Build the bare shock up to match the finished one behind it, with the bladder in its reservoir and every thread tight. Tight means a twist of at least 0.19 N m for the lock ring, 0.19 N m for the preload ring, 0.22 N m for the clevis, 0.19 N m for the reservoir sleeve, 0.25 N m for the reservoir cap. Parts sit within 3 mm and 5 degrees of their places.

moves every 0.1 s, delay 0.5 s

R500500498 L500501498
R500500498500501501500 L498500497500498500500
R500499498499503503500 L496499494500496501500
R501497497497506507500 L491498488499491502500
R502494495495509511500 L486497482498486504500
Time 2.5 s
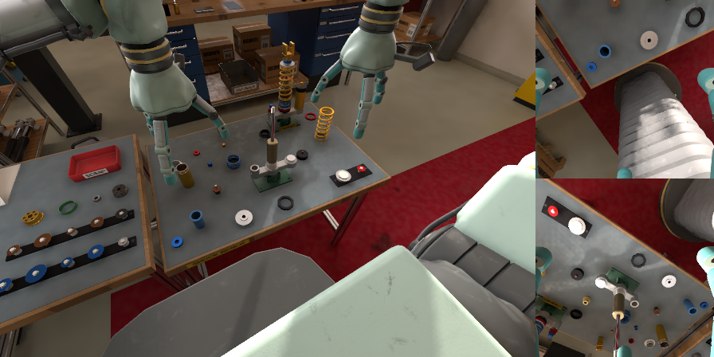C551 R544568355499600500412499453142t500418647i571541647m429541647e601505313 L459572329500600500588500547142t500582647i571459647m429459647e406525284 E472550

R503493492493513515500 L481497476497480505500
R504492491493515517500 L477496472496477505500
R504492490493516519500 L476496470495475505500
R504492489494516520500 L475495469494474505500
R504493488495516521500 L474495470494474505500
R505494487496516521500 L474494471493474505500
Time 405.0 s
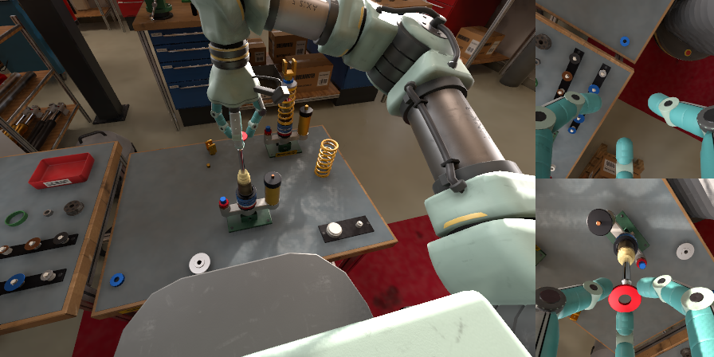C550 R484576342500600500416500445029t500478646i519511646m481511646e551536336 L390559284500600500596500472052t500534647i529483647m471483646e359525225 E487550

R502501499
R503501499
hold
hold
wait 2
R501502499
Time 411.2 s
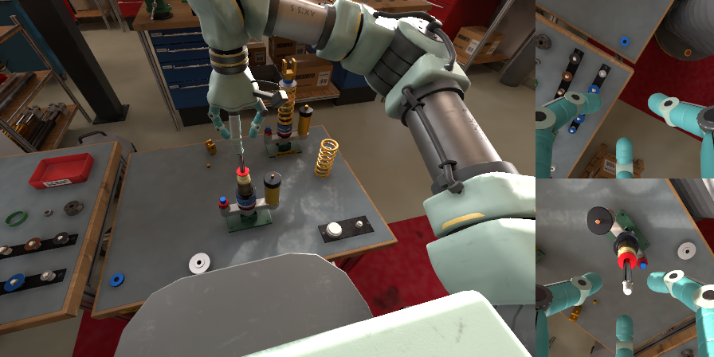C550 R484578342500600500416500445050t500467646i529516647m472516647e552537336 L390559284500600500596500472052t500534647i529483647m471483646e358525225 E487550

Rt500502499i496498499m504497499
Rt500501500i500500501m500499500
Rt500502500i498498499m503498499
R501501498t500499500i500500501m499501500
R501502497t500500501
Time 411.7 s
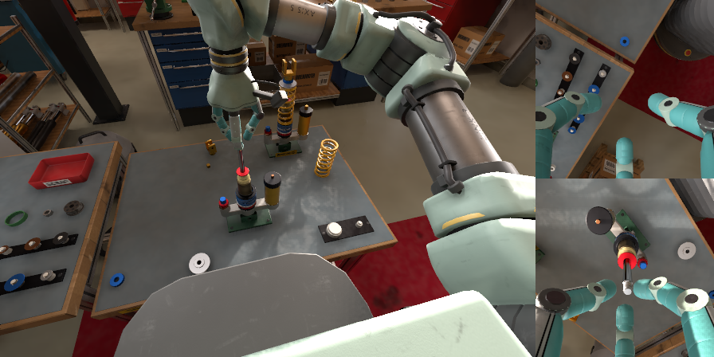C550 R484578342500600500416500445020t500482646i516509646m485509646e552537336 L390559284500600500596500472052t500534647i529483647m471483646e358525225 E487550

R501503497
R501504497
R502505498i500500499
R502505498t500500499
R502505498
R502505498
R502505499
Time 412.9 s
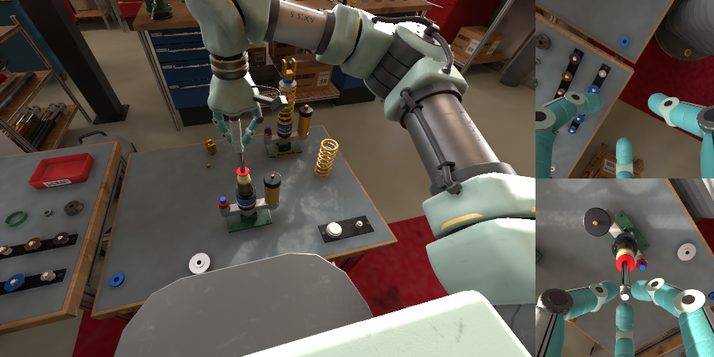C550 R484580341500600500416500445017t500484646i514508646m486508646e552539337 L390559284500600500596500472052t500534647i529483647m471483646e358525225 E487550

R501504499
hold
hold
hold
R502491499t500493500i506503500m494503500
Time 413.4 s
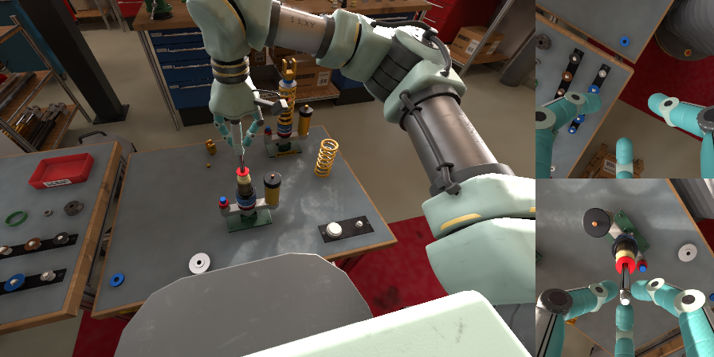C550 R484581341500600500416500445017t500484646i514508646m486508646e553540337 L390559284500600500596500472052t500534647i529483647m471483646e358525225 E487550

R502483499t500485500i513508500m487507500
R505479501t500478500i520511500m481511500
R509484505t500477500i521512500m479512500
R522494514
R535505523
R547514533
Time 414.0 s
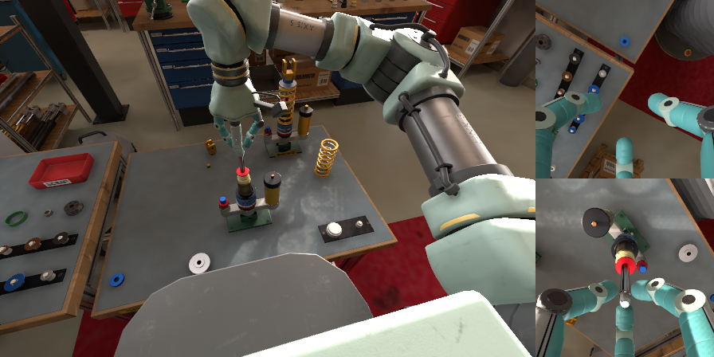C550 R484582341500600500416500445019t500482646i515509646m485509646e553540337 L390559284500600500596500472052t500534647i529483647m471483646e358525225 E487550

R554520538
R557525542
R558528543
R558531542500500500500
R557532542
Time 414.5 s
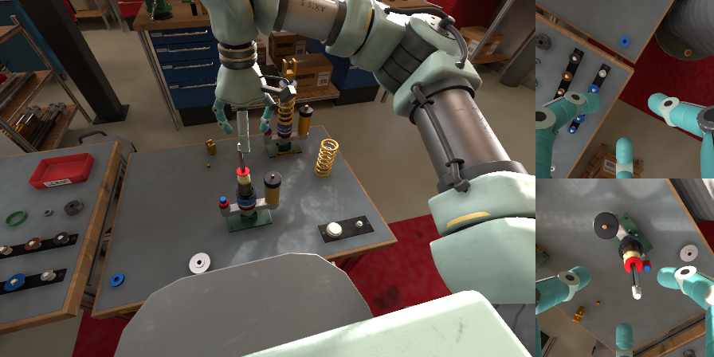C550 R491577346500600500416500445075t500454646i539522646m461522646e560536336 L390559284500600500596500472052t500534647i529483647m471483646e359525226 E487550

R557532540
R558532539500500500500
R558533538
R557535538
R555538537
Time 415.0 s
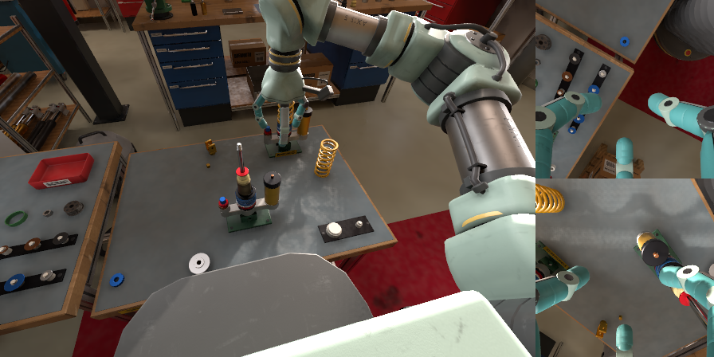C550 R512587362499600500416499445076t500454646i539523646m460523646e577542333 L390559283500600500596500472052t500534647i529483647m471483646e358525225 E487550

R553540536
R549542533
R543541529
R532536520
R521529511
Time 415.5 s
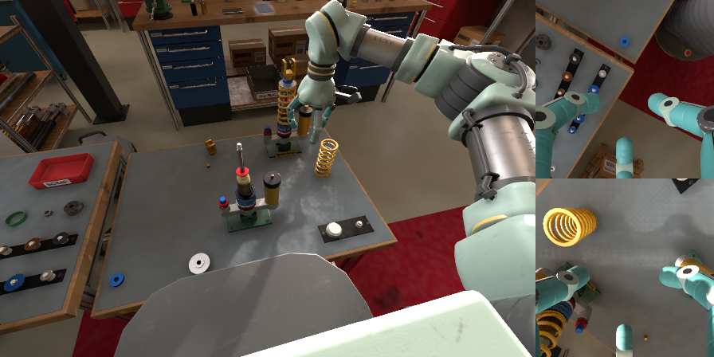C550 R533599378499600499416499445076t500454646i539523646m460523646e586548330 L390559283500600500596500472052t500534647i529483647m471483646e358525225 E487550

R511518504
hold
hold
hold
R500501499
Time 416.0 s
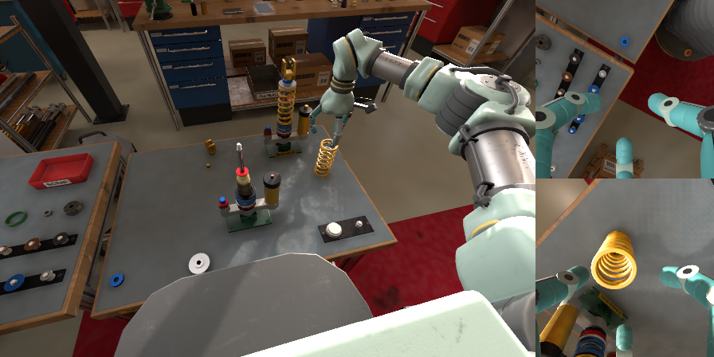C550 R550614389499600499416499445076t500454646i539523646m460523646e588556330 L390559283500600500596500472052t500534647i529483647m471483646e358525225 E487550

hold
R500502499
R500505498
R499510498
R500516498
R500520498
R501519499
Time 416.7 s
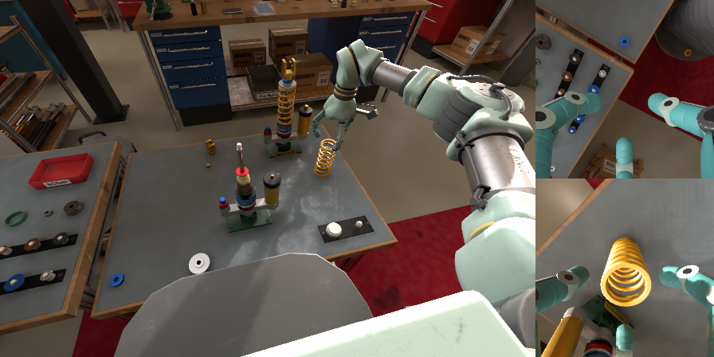C550 R552618390499600500416499445076t500454646i539523646m460523646e588557329 L390559283500600500596500472052t500534647i529483647m471483646e358525225 E487550

R502516499
R502510499
hold
hold
hold
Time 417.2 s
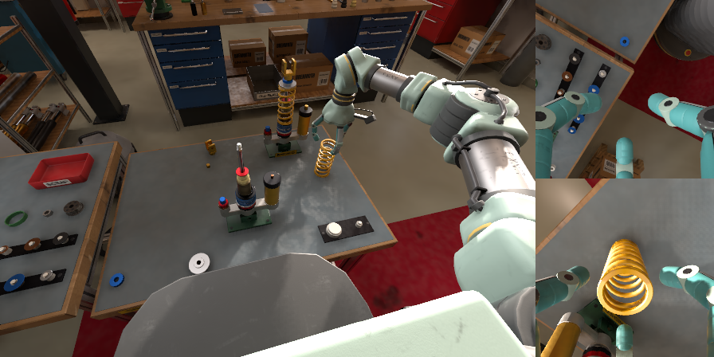C550 R551623390499600500416499445076t500454646i539523646m460523646e588560329 L390559283500600500596500472052t500534647i529483647m471483646e358525225 E487550

Rt500504500i497498500m503498500
Rt500512500i490494500m510494500
Rt500512500m510494500
Rt500512500i490494500m510494500
Rt500504500i496498500m504498500
Rt500502499i496498499m505498499
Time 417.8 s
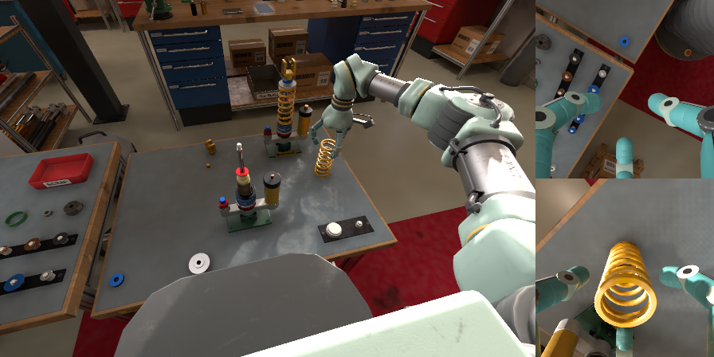C550 R552625390499600500416499445076t500454646i539523646m460523646e588561329 L390559283500600500596500472052t500534647i529483647m471483646e358525225 E487550

Rt500506498i491495497m511494497
Rt500509497i487493495m514492495
R501500499
R500492499
R499482498i488494496
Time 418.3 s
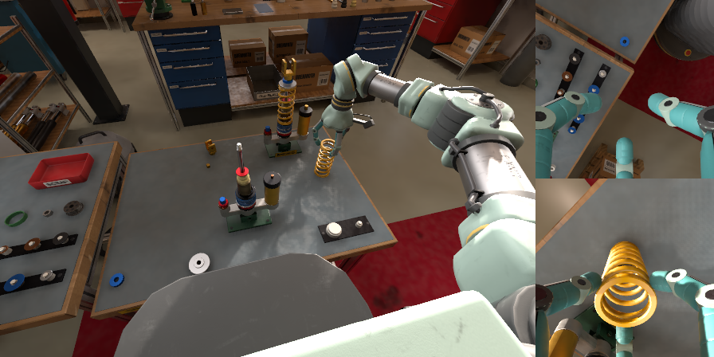C550 R552625390499600500416499445054t500466646i530517646m469518647e588561329 L390559283500600500596500472052t500534647i529483647m471483646e358525225 E487550

R492464496
R485448493
R477437488
R472433484
R468433480e487464504
R465434479
R462435479
R460436479
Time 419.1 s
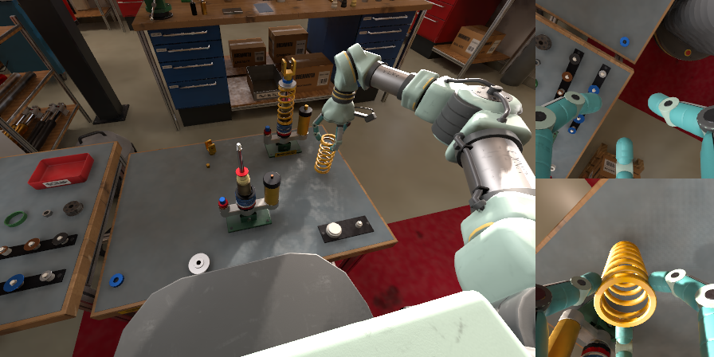C550 R550617389499600500416499445053t500467646i530517646m469517646e588557329 L390559283500600500596500472052t500534647i529483647m471483646e358525225 E487550

R458438476
R458440474
R457442472
R456443471
R455446469
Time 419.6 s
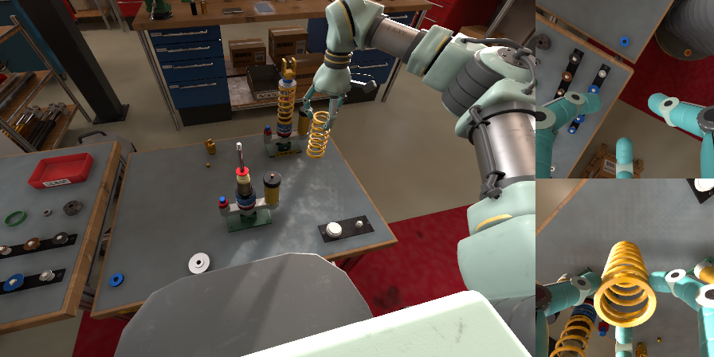C550 R536589382499600500416499445053t500467646i530517646m469517646e583539331 L390559283500600500596500472052t500534647i529483647m471483646e358525225 E487550

R454449466
R454452461
R453454458
R453460455
R452466453
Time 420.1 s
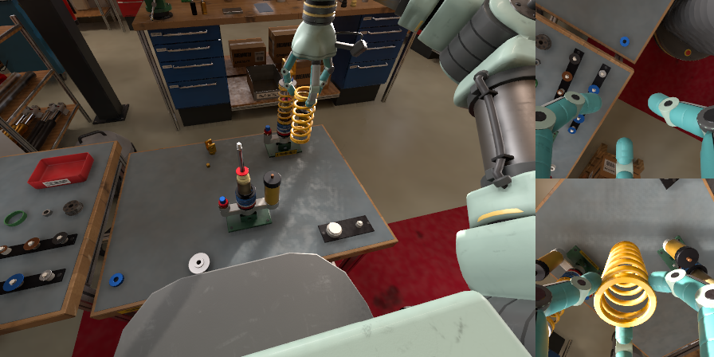C550 R520566373499600500416500445053t500467646i530517646m469517646e572525330 L390559283500600500596500472052t500534647i529483647m471483646e358525225 E487550

R454475454e462484496
R458482458
R465490464
R473496471i488495496
R483505479
